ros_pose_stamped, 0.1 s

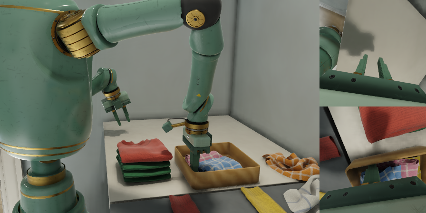R 325 -396 833, -2 0 -100, 40 91 0, 0. L 360 92 862, 35 -2 -94, 89 -30 34, 30. Base. Camera -233 -977 1222, 58 78 -24, 81 -59 1
right_pose: {position: {x: 0.3248, y: -0.3962, z: 0.8332}, orientation: {x: -0.207, y: -0.978, z: 0.000, w: 0.009}}
right_gripper: {position: 0.0000}
left_pose: {position: {x: 0.3600, y: 0.0922, z: 0.8620}, orientation: {x: 0.793, y: 0.582, z: 0.140, w: 0.112}}
left_gripper: {position: 0.0304}
base: {forward: 0.0000, left: 0.0000, turn_left: 0.000}

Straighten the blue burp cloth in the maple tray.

right_pose: {position: {x: 0.3271, y: -0.3976, z: 0.8503}, orientation: {x: -0.211, y: -0.977, z: 0.005, w: 0.005}}
right_gripper: {position: 0.0160}
left_pose: {position: {x: 0.3600, y: 0.0925, z: 0.8620}, orientation: {x: 0.793, y: 0.582, z: 0.140, w: 0.112}}
base: {forward: 0.0001, left: 0.0002, turn_left: 0.000}
